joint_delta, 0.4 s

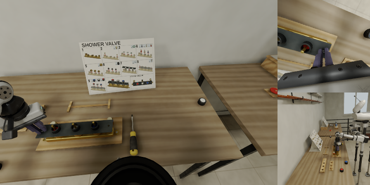R joints -109 88 77 113 88 102 146, 511 366 98, 2 1 -100, -51 86 0, 9. Torso joints 586. Base. Head -6 47. Camera 249 -8 558, 68 -7 -73, -10 -100 0

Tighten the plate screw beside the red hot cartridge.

R500500500499500500503515 B500500500
